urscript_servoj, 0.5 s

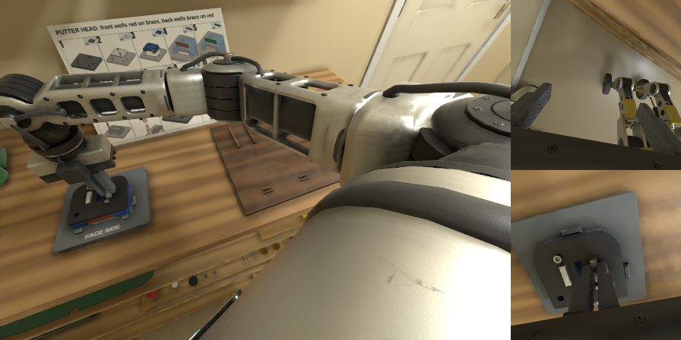R joints 77 6 -80 68 -105 93 83, 501 7 57, 0 1 -100, -39 -92 -1, 7. L joints 105 83 -81 124 -74 109 -140, 310 342 224, 0 0 -100, -7 -100 0, 110. Torso joints 414. Base. Head -44 51. Camera 95 -53 431, 46 -43 -78, -69 -72 0
servoj([1.3456, 0.1099, -1.3922, 1.1909, -1.8335, 1.6209, 1.4550]) # right
rq_move(239) # right
servoj([1.8343, 1.4526, -1.4096, 2.1704, -1.2962, 1.9000, -2.4445]) # left
rq_move(0) # left
set_torso([0.414])
set_base([0.000, 0.000, 0.0000])
set_head([-0.7622, 0.8900])

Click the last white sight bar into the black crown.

servoj([1.3373, 0.1069, -1.3981, 1.1835, -1.8399, 1.6115, 1.4518]) # right
rq_move(255) # right
servoj([1.8340, 1.4517, -1.4100, 2.1695, -1.2966, 1.8999, -2.4446]) # left
set_base([0.000, 0.000, -0.0003])
set_head([-0.7592, 0.8887])
